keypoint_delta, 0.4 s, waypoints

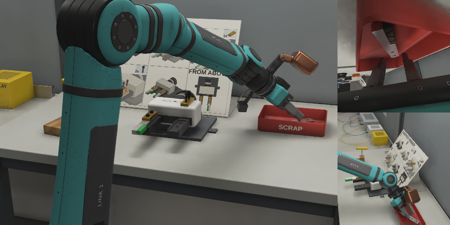R 343 494 1365, 70 68 21, -28 0 96, 34. Base. Camera 536, -1 34 94, 100 2 0

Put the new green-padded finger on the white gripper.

R457424491492507538462508534 B500500500
